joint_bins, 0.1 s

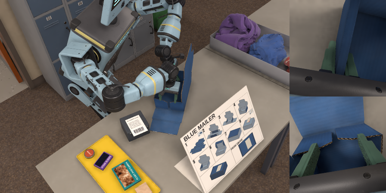R joints 123 38 -95 102 -84 88 -34, 495 -170 87, -7 0 -100, -99 -13 7, 70. L joints 141 13 -128 118 -113 61 -61, 473 72 23, 41 5 -91, 12 -99 0, 9. Torso joints 366. Base. Camera 882 -1135 1188, -33 61 -72, 92 39 -9

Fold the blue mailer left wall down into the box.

128 128 128 128 128 128 128 168 129 128 128 128 129 128 128 17 127 128 128 128
